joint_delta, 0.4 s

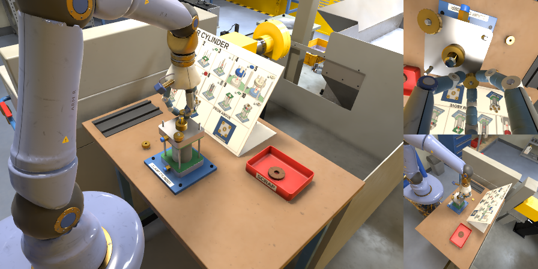R joints -8 14 5 103 -1 63 -55, 471 92 165, 0 0 -100, 37 93 0, 21, tips 0 -18 146, 16 8 146, -15 11 145. Torso joints 503. Base. Camera 1 -407 646, 57 52 -64, 69 -72 3

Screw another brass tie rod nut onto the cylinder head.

R501502500499499500498506t500496499i503502499m497501499 B500500500
